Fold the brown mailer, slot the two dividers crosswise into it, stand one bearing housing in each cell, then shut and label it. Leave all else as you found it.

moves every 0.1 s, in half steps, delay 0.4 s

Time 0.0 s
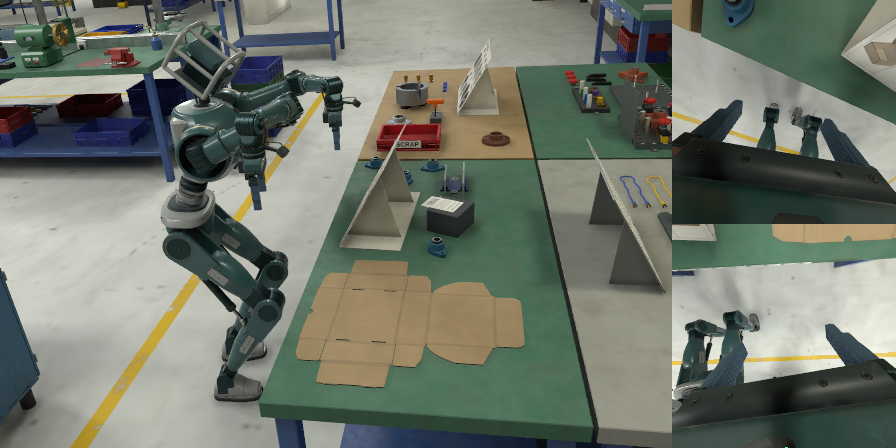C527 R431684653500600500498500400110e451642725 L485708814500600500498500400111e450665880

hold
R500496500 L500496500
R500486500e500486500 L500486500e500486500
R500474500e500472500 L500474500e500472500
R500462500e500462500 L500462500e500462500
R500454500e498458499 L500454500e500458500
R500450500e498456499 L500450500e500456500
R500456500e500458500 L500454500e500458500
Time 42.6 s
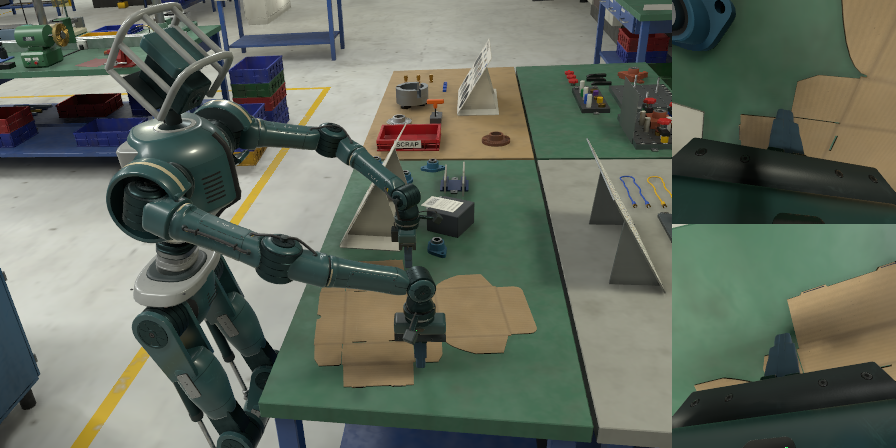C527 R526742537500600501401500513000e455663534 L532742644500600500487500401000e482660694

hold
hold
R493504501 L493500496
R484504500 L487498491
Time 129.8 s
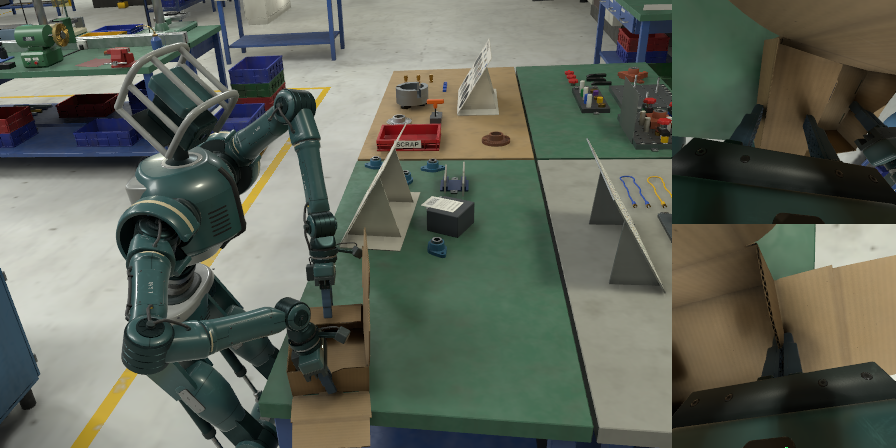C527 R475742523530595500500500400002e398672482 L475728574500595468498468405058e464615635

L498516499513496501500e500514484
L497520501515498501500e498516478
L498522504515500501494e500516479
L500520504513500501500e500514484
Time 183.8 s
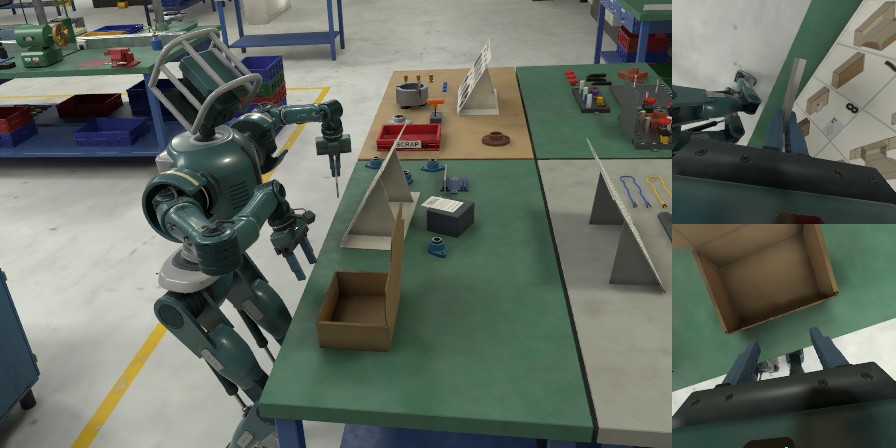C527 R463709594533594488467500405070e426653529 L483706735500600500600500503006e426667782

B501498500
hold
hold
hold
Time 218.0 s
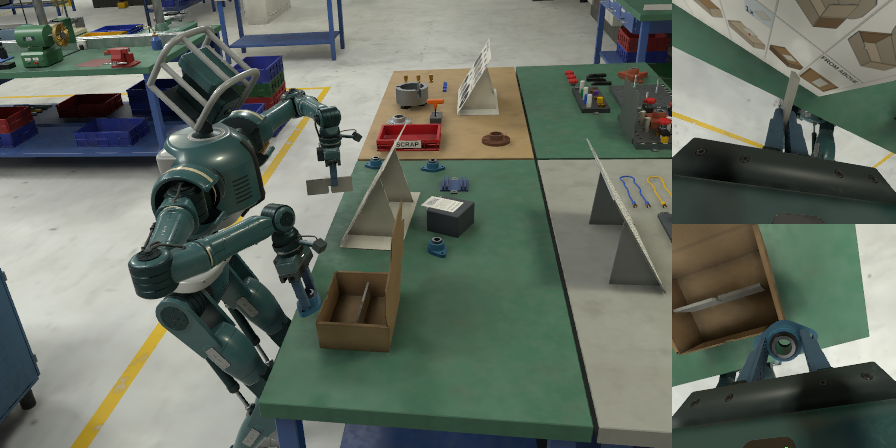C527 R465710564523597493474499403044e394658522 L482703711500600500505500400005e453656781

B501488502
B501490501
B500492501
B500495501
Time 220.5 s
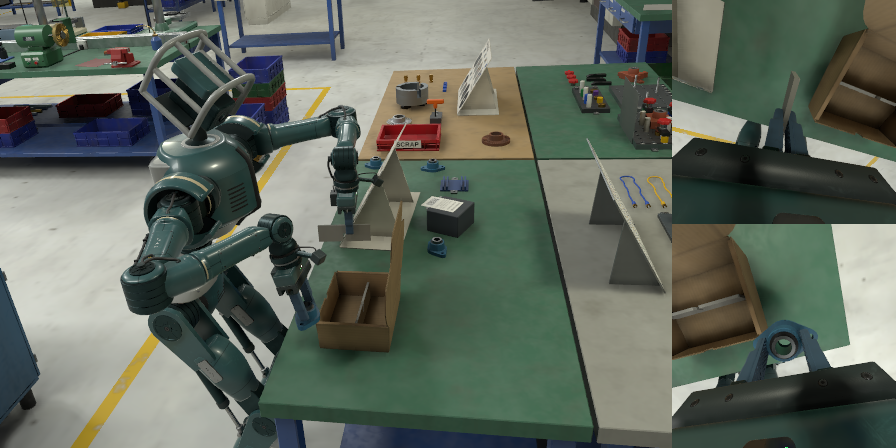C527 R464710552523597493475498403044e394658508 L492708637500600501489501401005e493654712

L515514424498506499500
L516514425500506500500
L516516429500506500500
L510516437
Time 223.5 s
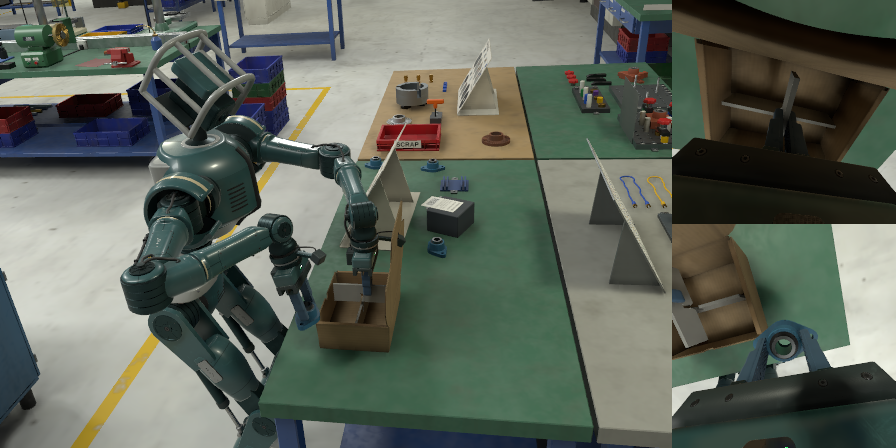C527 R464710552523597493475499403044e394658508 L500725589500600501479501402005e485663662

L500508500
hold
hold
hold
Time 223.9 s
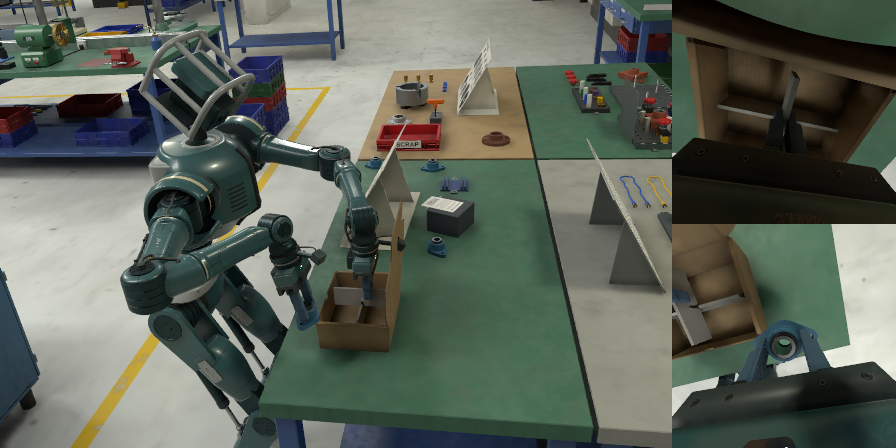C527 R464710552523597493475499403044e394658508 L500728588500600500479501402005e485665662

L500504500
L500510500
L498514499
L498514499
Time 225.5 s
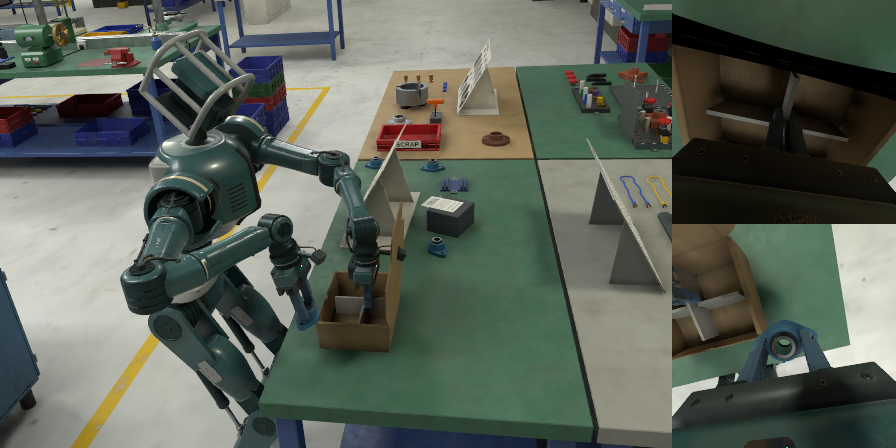C527 R464710552523597493475499403044e394658508 L500734588500600501479501402005e484668661

L496506498
L496508498
L498508499
L500508500
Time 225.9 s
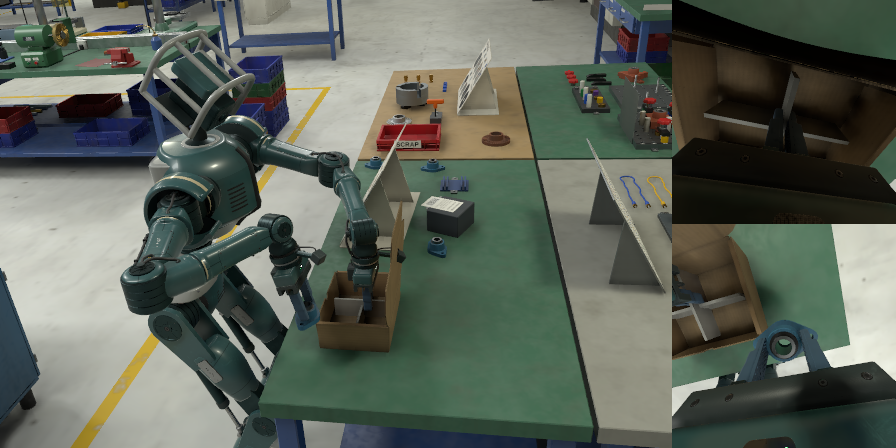C527 R464710552523597493475499403044e394658508 L500736588500600501479501402005e484669661

L500508500
L498508499
hold
L499502502
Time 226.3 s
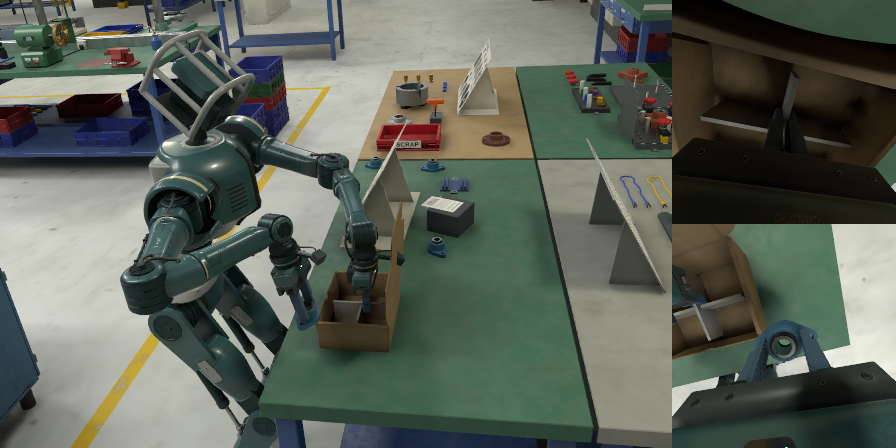C527 R464710552523597493475499403044e394658508 L499737588500600500479501402005e483670660

hold
hold
L500502500500500500519
hold
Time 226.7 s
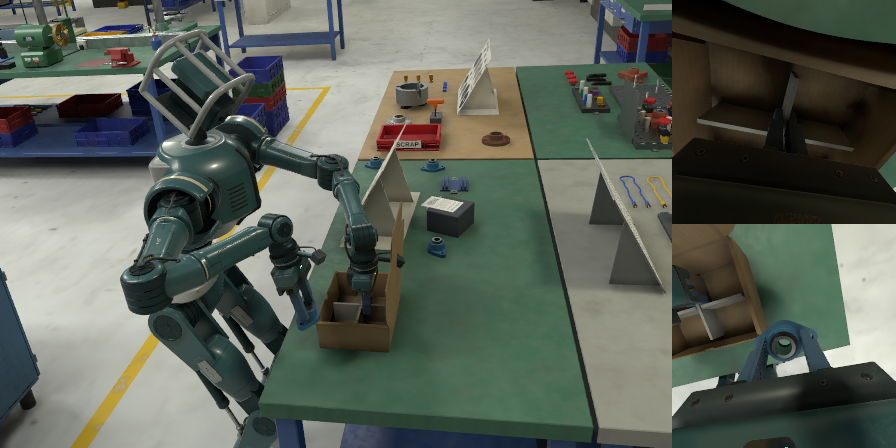C527 R464710552523597493475499403044e394658508 L499738587500600501479501402005e483671660

hold
hold
hold
hold
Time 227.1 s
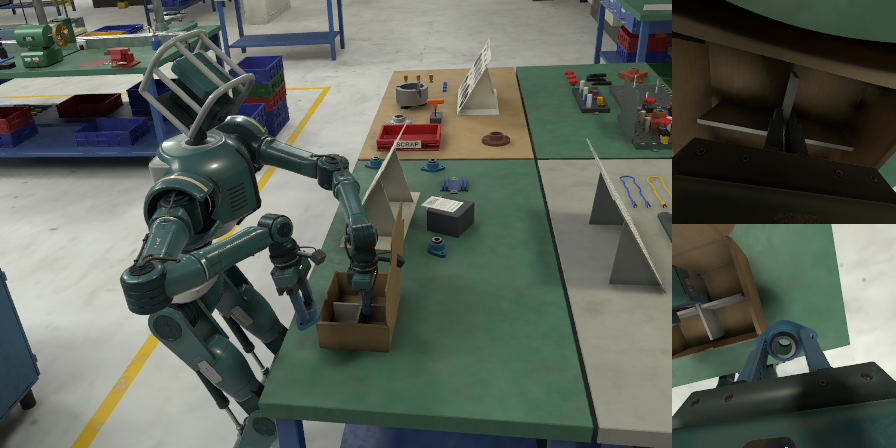C527 R464710552523597493475499403044e394658508 L499738588500600500479500402010e483671660

L500486500
L500462500
L501448503
L501446503
L502446501
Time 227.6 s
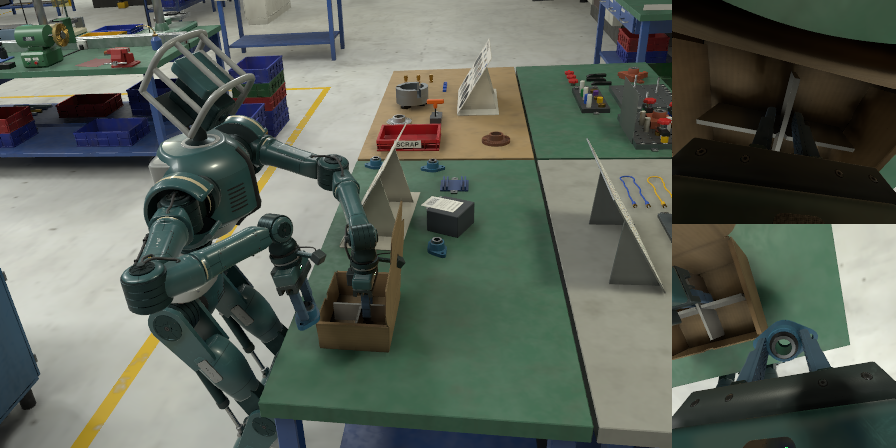C527 R464710552523597493475499403044e394658508 L499739588500600500479500402024e483671660

L502444501
L494450519500498500504
L485464551500492500500
L482472574502486501504
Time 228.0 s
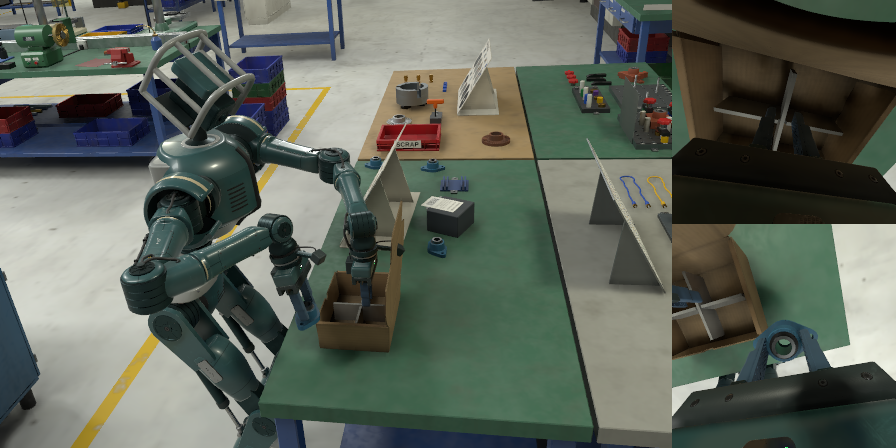C527 R464710552523597493475499403044e394658508 L499729588500600500479500402024e484666661

L481476581501484503500
L482476579499484502504
L483474580500484500500
L487480561502488501500
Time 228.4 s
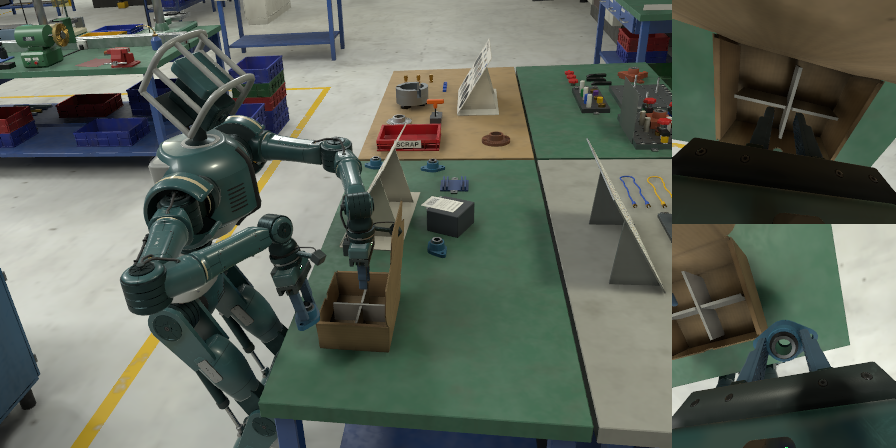C527 R464710552523597493475499403044e394658508 L498718593501600500481500402028e488660668

L493490530
hold
hold
hold
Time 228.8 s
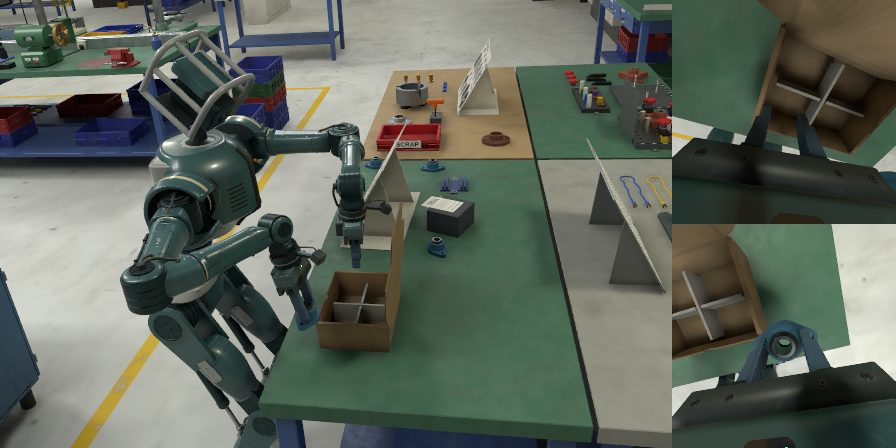C527 R464710552523597493475499403044e394658508 L494713610500600500493500400036e493656686

R521500523500498500500 L495498534500486500505
R546504546 L488494567500472500510
R554504555500496500500 L488494576500468500500
R551504553 L486496570500468500505
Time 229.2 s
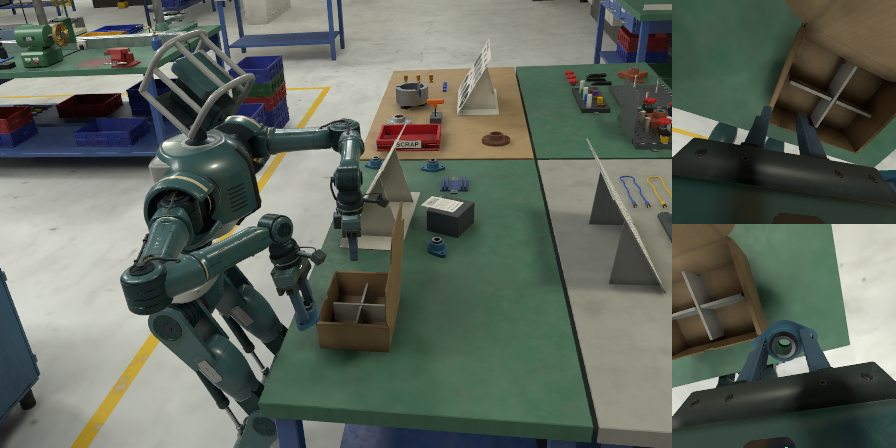C527 R464710552523597493475499403044e394658508 L493712614500600500496500400036e494656689

R548506549501496498500 L485496569500468500500
R545508550 L486494572500468500505e490490568
R547510551500496500500 L487492573502468501500e486488570
R551512553 L487492573502468501505e482492570
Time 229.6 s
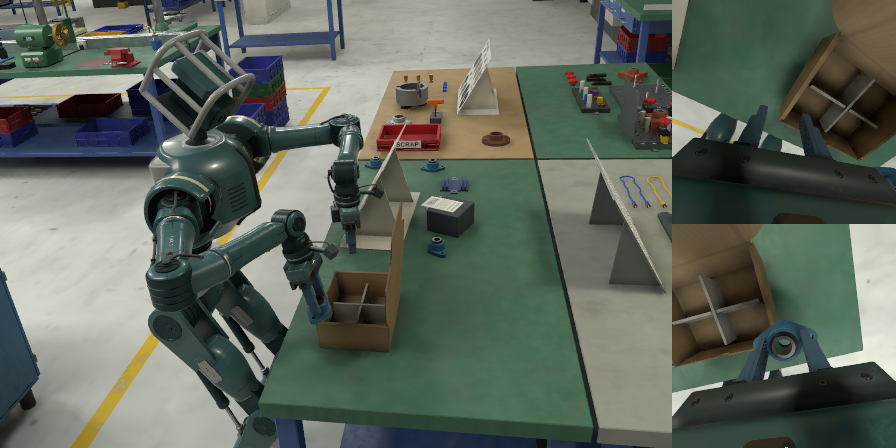C527 R472712560522597493477498403044e408658510 L491711625500600500512500401046e494655700

R556510560500496500500e580502542 L487494573502470501500
R563506569 L487492573500470500500
R563504571499498497500 L489496574500468500500
R562506570498496499500 L490500572500466500505
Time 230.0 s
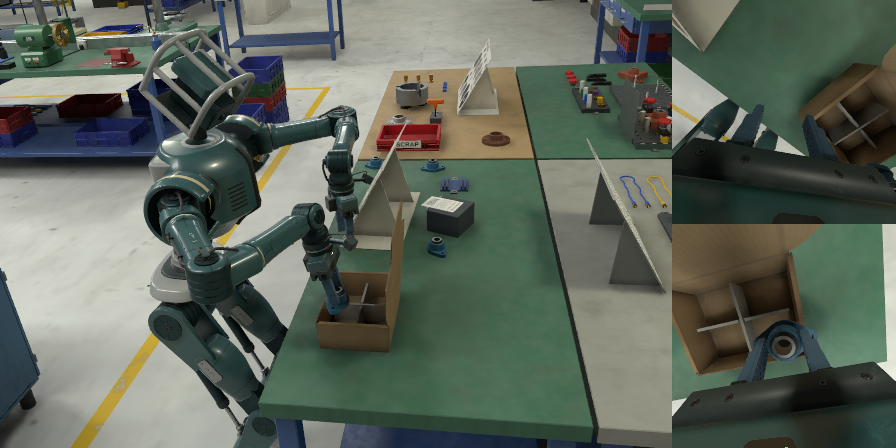C527 R483714571523597494480499402044e425659515 L488709641500600500536500407056e492653716

R564508567500496500500 L492502569502466501500
R559508562 L493500567502466501500
R539506542501498498500 L493498567502466501500
R515504518 L496496566500466500505
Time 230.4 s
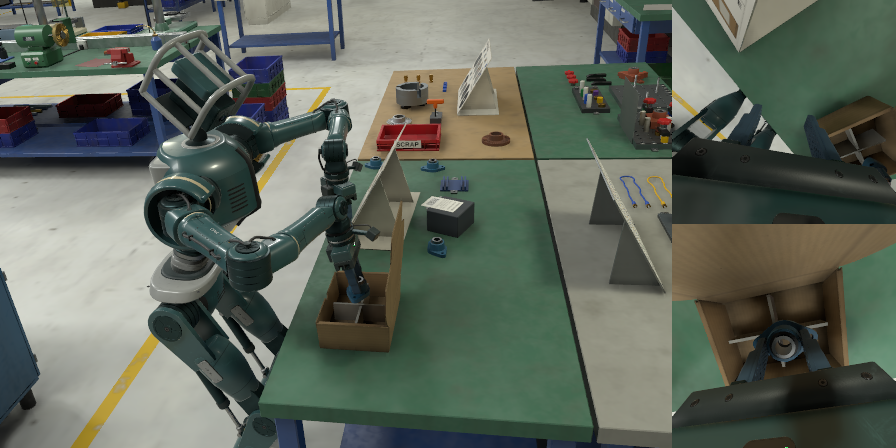C527 R496717586523597494481498402044e443660526 L485708657500600500557500418061e486653732

R507504504 L496498562500466500500
R509506505 L494500561500466500500
L494502565500466500500
L493502567500468500505
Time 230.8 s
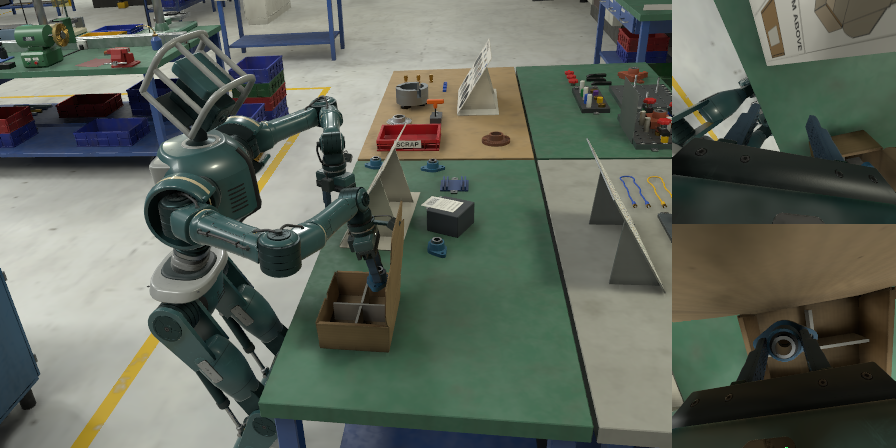C527 R508719599523597494484498401044e455662538 L484708672500600500577500436066e477654747

L491502566502468501500
L489502562502468501500
L493500537500480500500
L498500512
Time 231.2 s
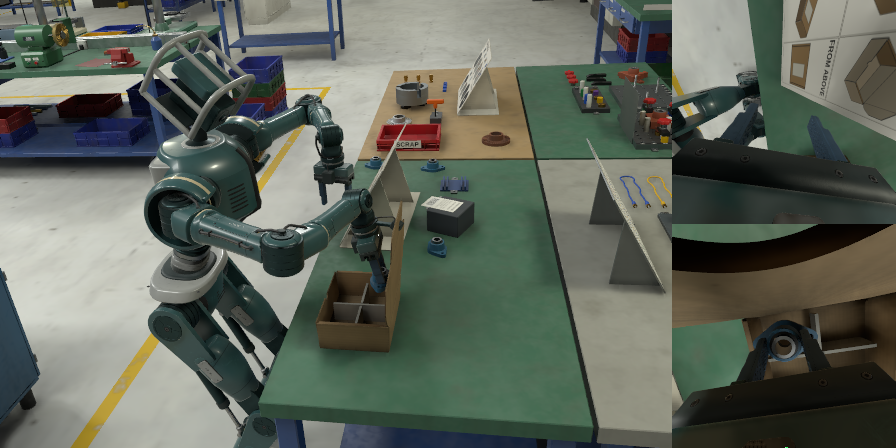C527 R510721600523597495484499401044e456663540 L483708686500600500591500458071e464656759

hold
hold
R498520499
R498542499
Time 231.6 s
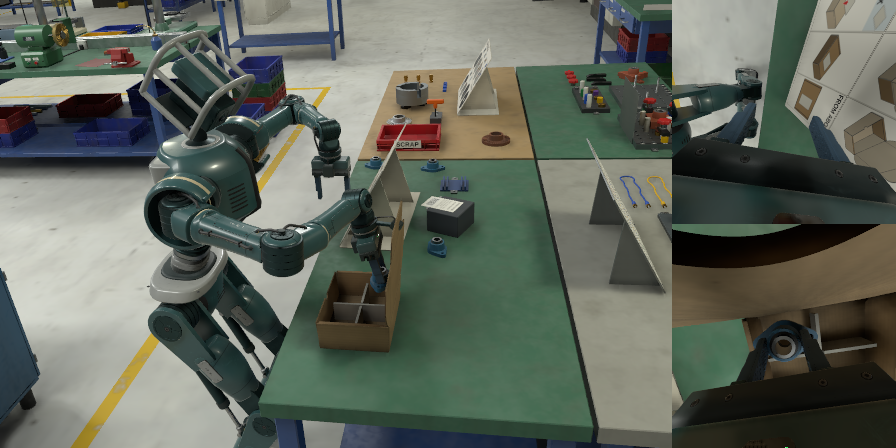C527 R509720600523597495484499401044e456663540 L481708699500600500598500478076e451657768

R496550498
R496544498
R496544498
R500542500
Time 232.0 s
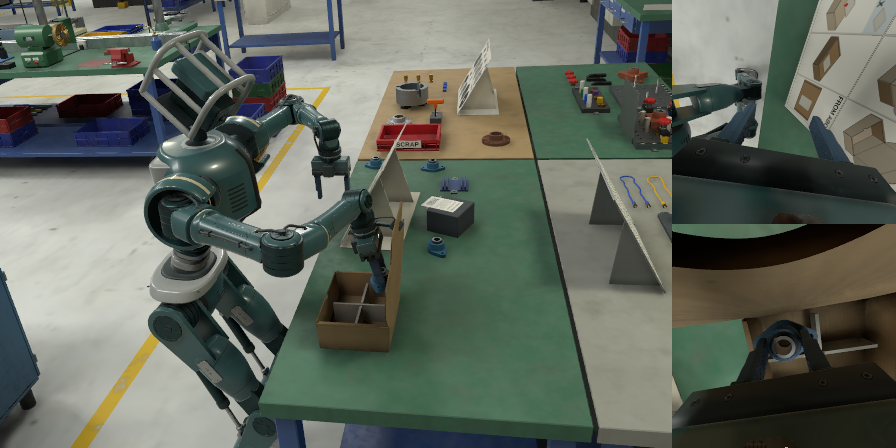C527 R509722600523597495484499401044e456664540 L481708699500600500598500478076e451657768

R499530502
R499518502
R500512500
R501510498
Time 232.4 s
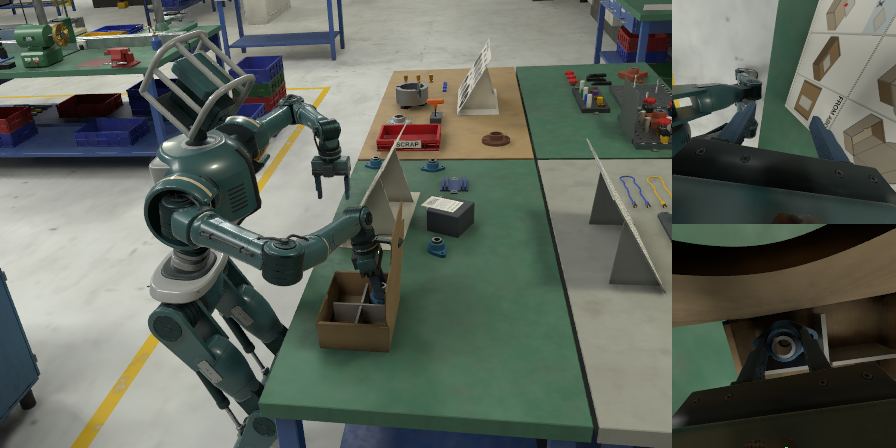C527 R509733599523597495484499401044e456669540 L481708699500600500598500478076e451657768

R500506500
hold
hold
hold
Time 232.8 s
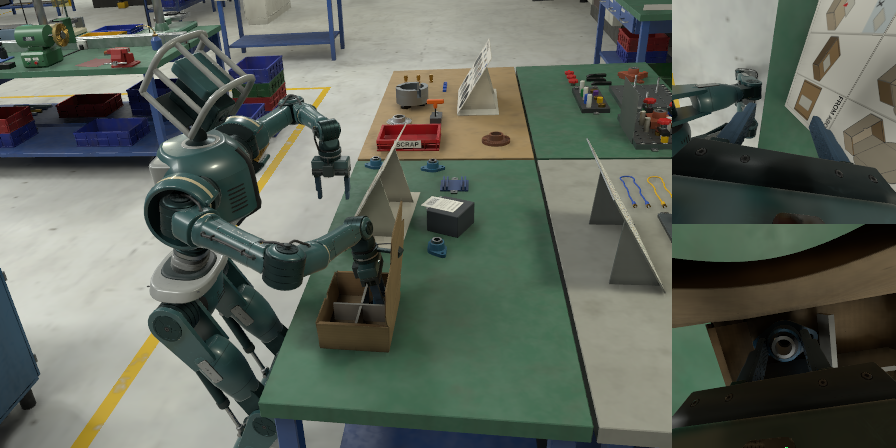C527 R509739599523597495484499401044e456672541 L481708699500600500598500478076e451657768

R500500500500500500514
R500500500500500500512
hold
hold
R498488499
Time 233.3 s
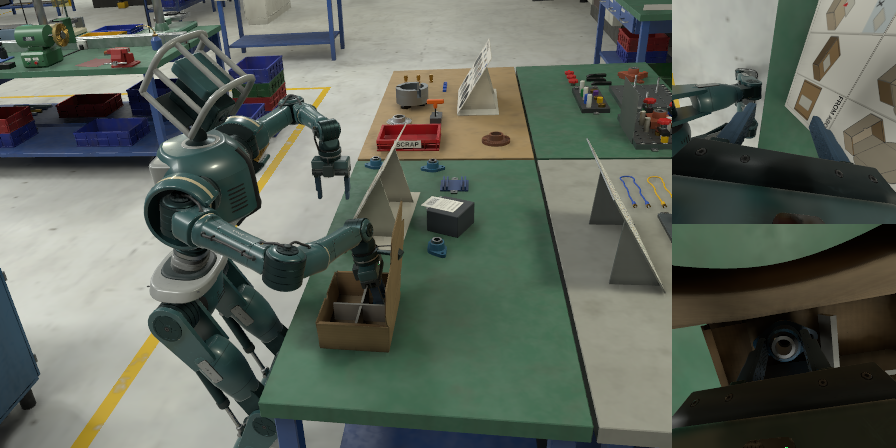C527 R509740599523597495484499401044e456672541 L481708699500600500598500478076e451657768

R497468501
R497452501
R496446500
R495448497
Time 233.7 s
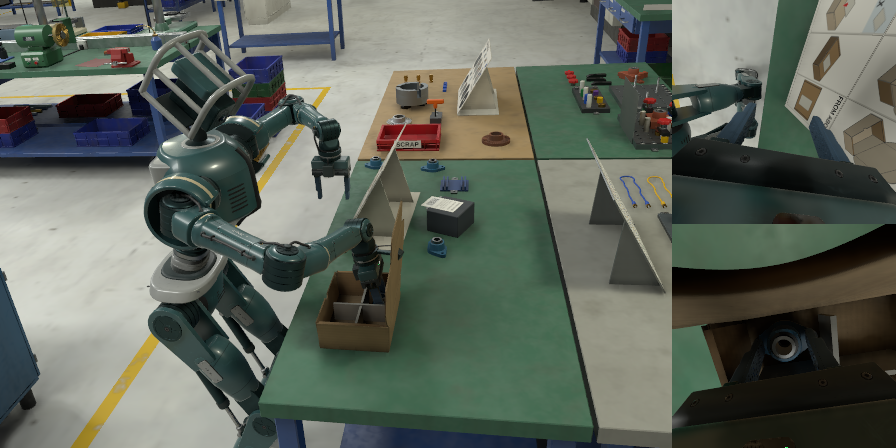C527 R509740599523597495484499401056e456672541 L481708699500600500598500478076e451657768

R495448497
R482446492501494498511
R456444480501480494500
R442456473500472491509
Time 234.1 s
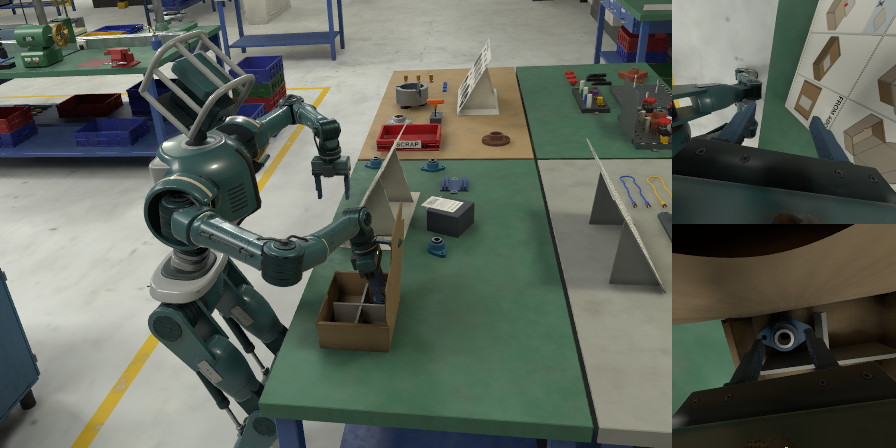C527 R508731599524597495484499401056e456668540 L481708699500600500598500478076e451657768

R444480469501472494500
R450494470500472496503
R452496471499472497500
R461496479501480498500
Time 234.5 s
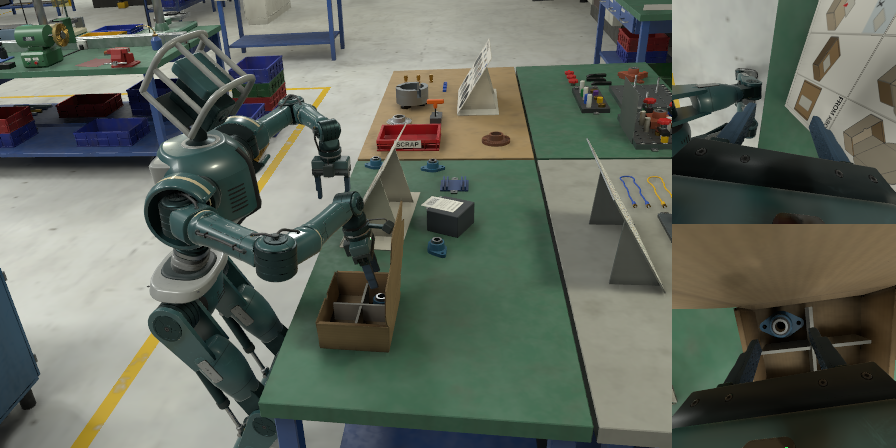C527 R503719597526596497491500400067e452662534 L481709699500600500598500478076e451657768

R482498490500490500500
R496500498
hold
hold
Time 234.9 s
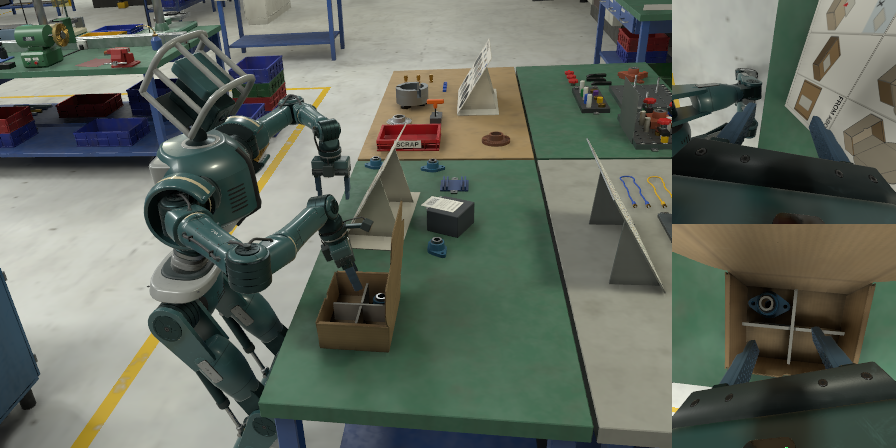C527 R492716590530595503512500401074e439661523 L481708699500600500598500478076e451657768

hold
hold
R501500498
hold
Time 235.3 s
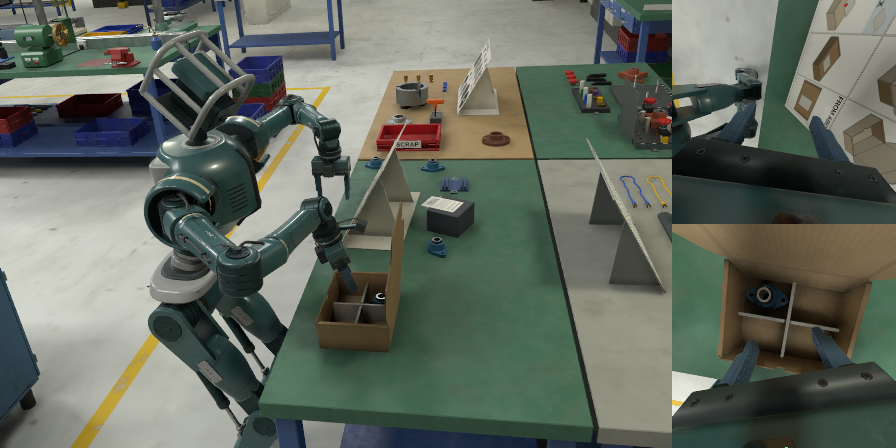C527 R489716589530595505517500401074e436661521 L481708699500600500598500478076e451657768

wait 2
B500501500
B500505501
B500510502
B500515503
B500520504
B500525505
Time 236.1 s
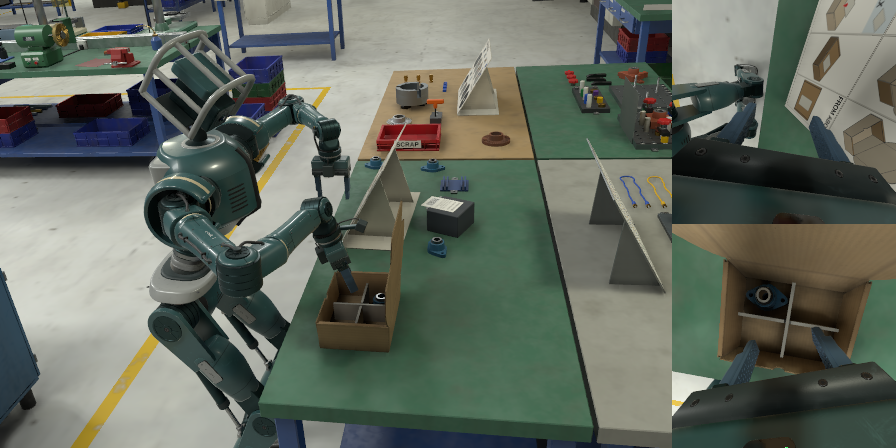C527 R490716589530595505517500401074e436661521 L481708699500600500598500478076e451657768

B500528506
B500531506
B500533506
B500535507
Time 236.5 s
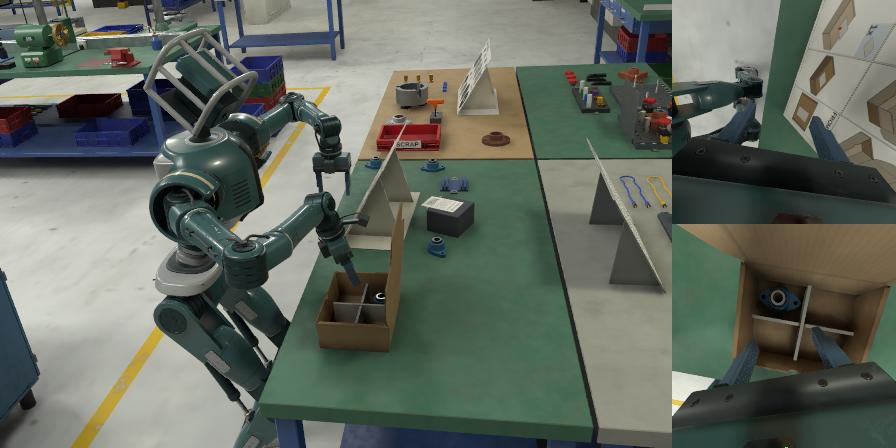C527 R492716597530595505518500402074e439661528 L482708707500600500598500479076e451657774

B500536508
R500500500 B501536507
B501535507
B500533507
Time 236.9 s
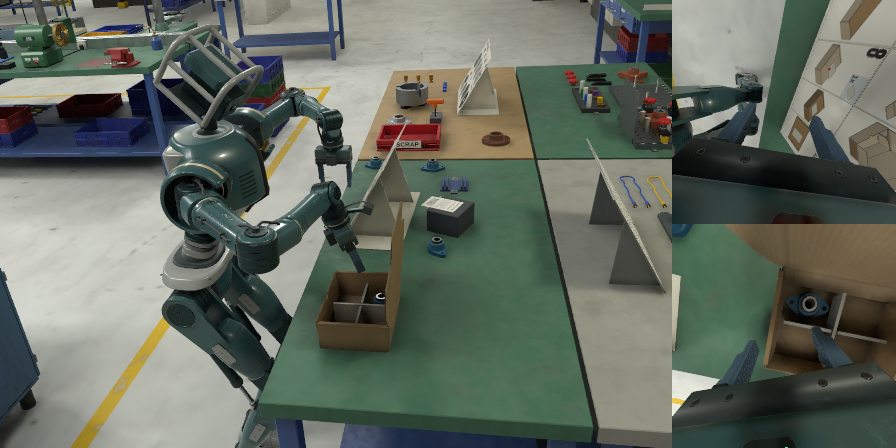C527 R495716613530595506520500402074e443661542 L483708723500600500598500481076e452657789

B500531506
B500528505
B500525505
B500520504
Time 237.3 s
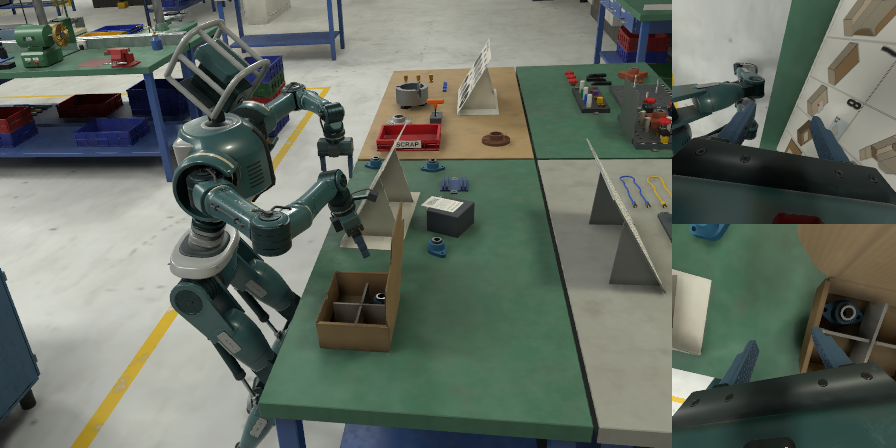C527 R499716631530595506522500402074e449661558 L485708740500600500599500484076e452657806

B500516503
B500511502
B500506502
hold
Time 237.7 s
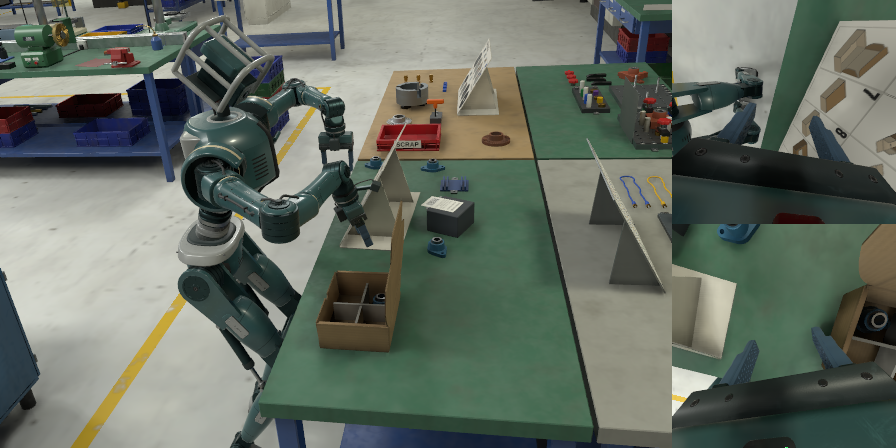C527 R502716645530595507523499403074e453661572 L486708754500600500599500485076e451657819

hold
hold
hold
hold
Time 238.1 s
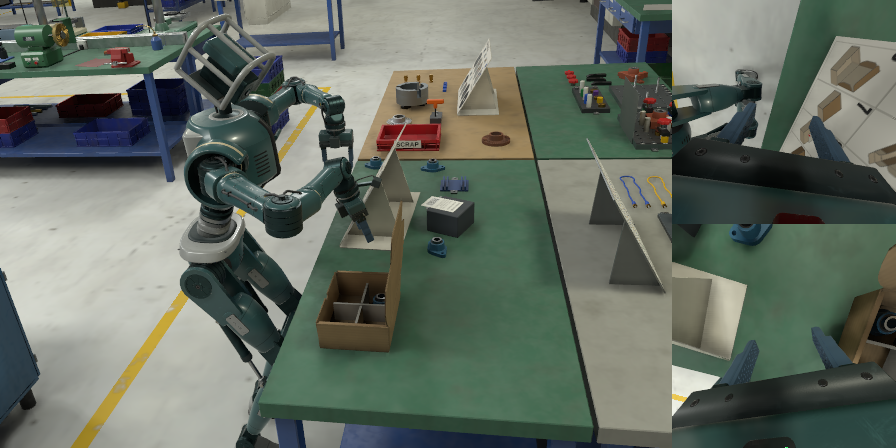C527 R503716649530595507524499403074e455661577 L486708758500600500599500486076e451657825

R517524502
R534546505
R539554508500498500500
R543550510
R560542519500496500500
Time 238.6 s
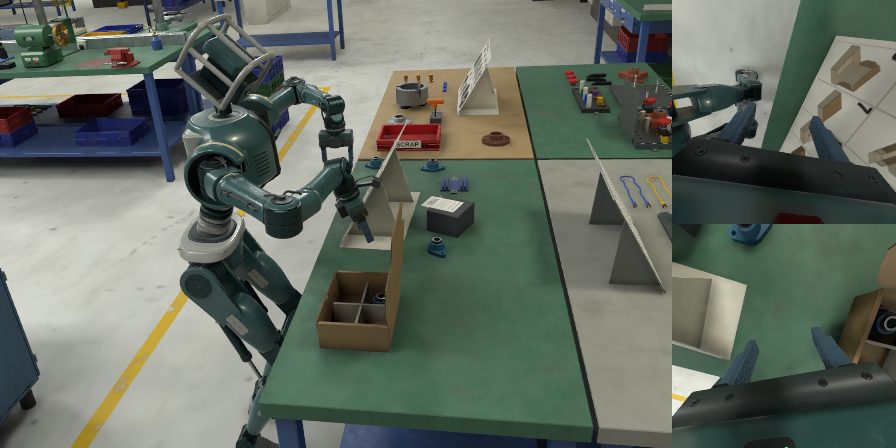C527 R502716649530595507524500403074e455661577 L486708758500600500599500486076e451657825

R576534528500492500500
R573522529
R563510526
R557504520501500498500
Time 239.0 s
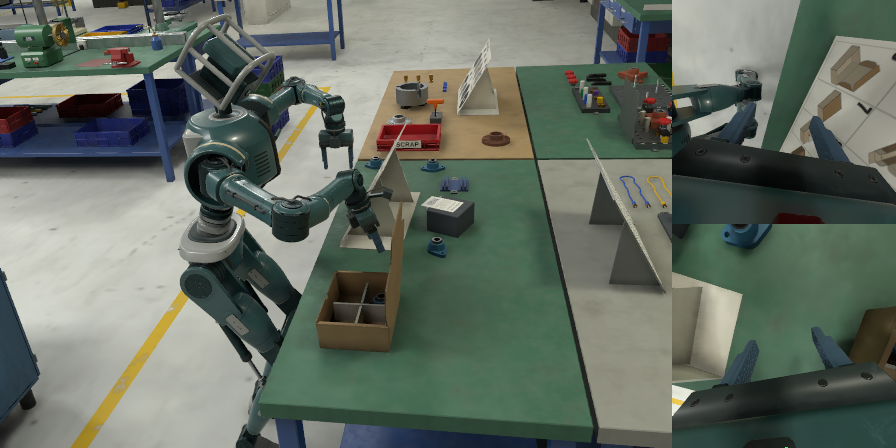C527 R511726651530595507525500403074e459666581 L486708758500600500599500486076e451657825

R555504516
R552504517
R550502521
R547498522
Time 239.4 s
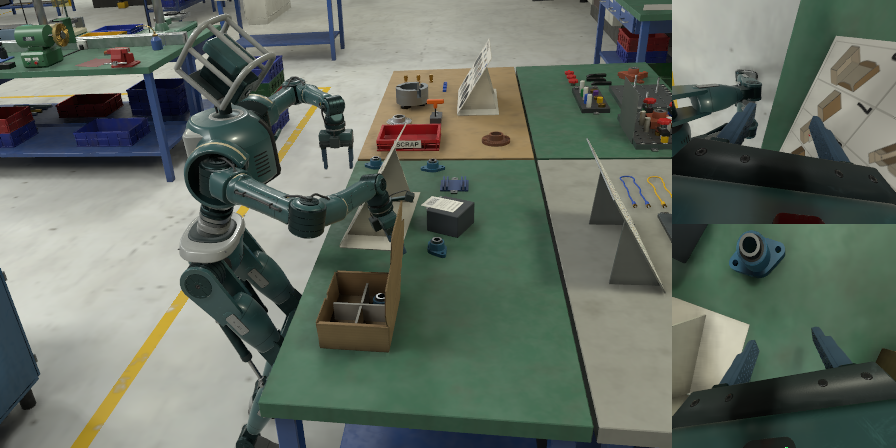C527 R526732657529595508528500404074e468669591 L486708758500600500599500486076e451657825

R545496522
R542498523
R538502526
R534504526
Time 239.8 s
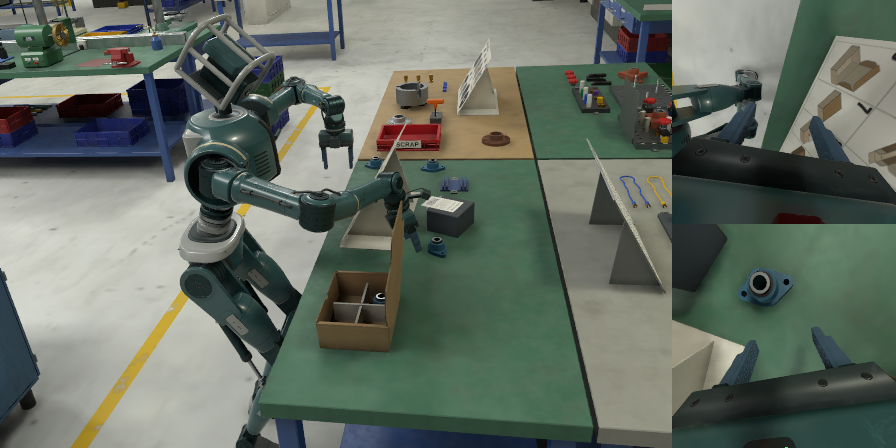C527 R538733661529595508528500404074e474670600 L486708758500600500599500486076e451657825

R530504524
R519502515
hold
R501500498
